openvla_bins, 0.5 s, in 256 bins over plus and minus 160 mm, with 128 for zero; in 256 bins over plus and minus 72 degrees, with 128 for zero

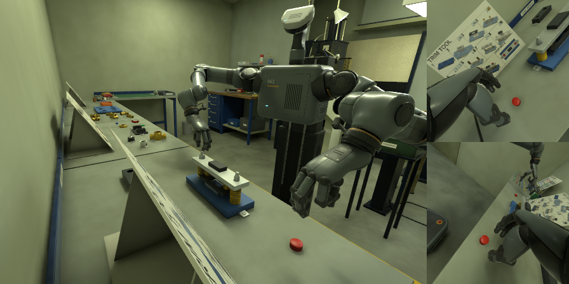R -50 17 904, -2 96 29, 55 26 -79, 42, tips 17 18 123, 26 76 125, 6 76 125, -13 40 67. L 214 130 437, -2 95 31, 95 -9 30, 63, tips 17 -7 124, 27 -86 125, 6 -86 125, -13 -40 66. Base. Camera 1232, 2 -95 -31

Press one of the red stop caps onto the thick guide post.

135 140 130 128 128 128 111 128 128 128 128 128 128 128 128 128 128 128 128 128 128 128 128 128 128 166 128 128 128 128 128 128 128 128 128 128 128 128 128 128 128
